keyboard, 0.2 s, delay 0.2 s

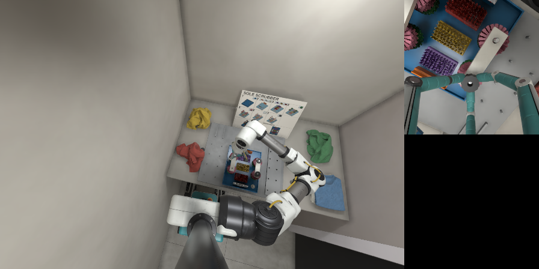R 203 999 294, 0 100 0, -97 0 23, 21, tips 0 -19 198, 14 7 198, -15 7 198. Base. Camera 1910, 0 92 40, 100 0 0

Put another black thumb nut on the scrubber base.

> d1 x10 thumb 0 -20 6 index 18 12 8 middle -18 14 8
